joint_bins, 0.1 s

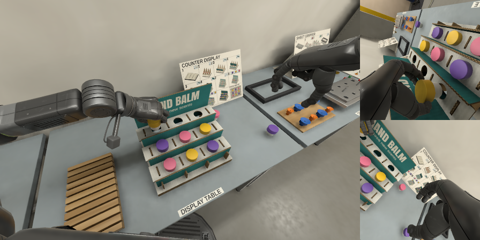R joints 101 68 -59 128 91 -91 23, 359 -250 1258, 13 -18 -98, 83 55 1, 57, tips 15 11 124, 24 82 125, 7 83 125, -10 40 66, -21 39 60. L joints 76 58 -75 131 64 -58 -10, 406 126 1079, 46 11 -88, -21 98 1, 43, tips 16 -17 124, 24 -76 125, 6 -75 125, -10 -43 56, -22 -41 51. Torso joints 383. Base. Head 4 49. Camera 69 5 1472, 66 4 -75, 7 -100 0

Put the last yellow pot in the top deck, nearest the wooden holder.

128 128 128 128 128 128 128 151 128 128 128 128 128 128 128 128 128 128 128 128 128 128 128 128 128 128 128 128 128 128 76 128 128 128 128 128 128 128 128 128 128 128 128 128 128 128 128 128 128 128 128 128
